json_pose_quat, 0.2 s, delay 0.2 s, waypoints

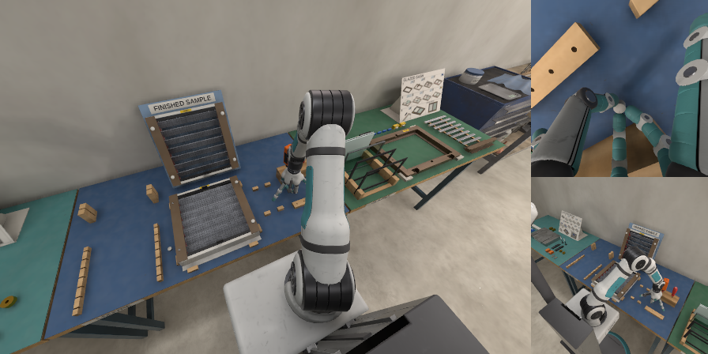R 519 -208 29, 2 0 -100, 100 -4 2, 15, tips 0 -15 146, 109 -36 132, 9 13 146, -9 13 146, -108 -35 134. Base. Camera 13 155 846, 59 -26 -77, -40 -92 0
{"arm": {"position": [0.519, -0.208, 0.029], "rotation": [0.007, 0.720, 0.694, 0.009], "gripper": 0.015, "thumb": [0.000, -0.015, 0.146], "index": [0.109, -0.036, 0.132], "middle": [0.009, 0.013, 0.146], "ring": [-0.009, 0.013, 0.146], "little": [-0.108, -0.035, 0.134]}, "base": [0.000, 0.000, 0.000]}

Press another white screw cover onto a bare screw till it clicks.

{"arm": {"position": [0.509, -0.204, 0.059], "rotation": [0.012, 0.720, 0.694, 0.011], "gripper": 0.012, "thumb": [0.000, -0.013, 0.145], "index": [0.106, -0.034, 0.136], "middle": [0.010, 0.013, 0.146], "ring": [-0.008, 0.012, 0.145], "little": [-0.106, -0.035, 0.134]}, "base": [0.000, -0.001, 0.000]}
